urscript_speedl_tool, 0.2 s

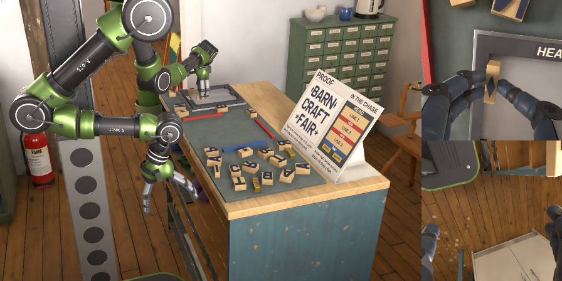R -122 780 1108, 27 96 5, 95 -27 18, 126, tips 0 -75 146, 12 74 147, -12 74 147. L -44 800 1975, 0 100 -1, -34 1 94, 9, tips 0 13 145, 12 -13 147, -12 -13 146. Base. Camera 876, 0 47 89, 100 1 0

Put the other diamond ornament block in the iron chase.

speedl(in_tool([0.000, 0.000, 0.000, 0.00, 0.00, 0.00]), a=5) # right
rq_move(0) # right
set_thumb([0.000, 0.000, 0.000]) # right
set_index([0.000, 0.000, 0.000]) # right
set_middle([0.000, 0.000, 0.000]) # right
speedl(in_tool([-0.005, 0.010, 0.008, 0.00, 0.00, 0.00]), a=5) # left
rq_move(255) # left
set_thumb([0.000, 0.000, 0.000]) # left
set_index([0.000, 0.000, 0.000]) # left
set_middle([0.000, 0.000, 0.000]) # left
set_base([0.000, 0.000, 0.00])
